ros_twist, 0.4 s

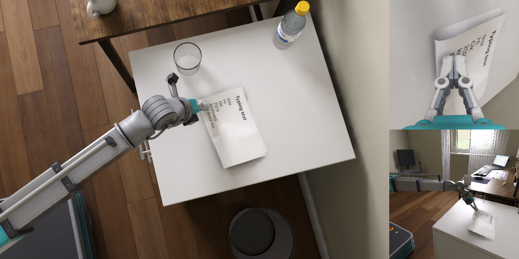R 359 -824 731, 9 -63 -77, 11 -76 64, 0. Camera 153 -743 1744, 15 -4 -99, -24 -97 0

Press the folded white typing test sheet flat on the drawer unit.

twist: {linear: {x: 0.002, y: 0.007, z: -0.040}, angular: {x: 0.38, y: 0.04, z: 0.00}}
gripper: {position: 0.000}
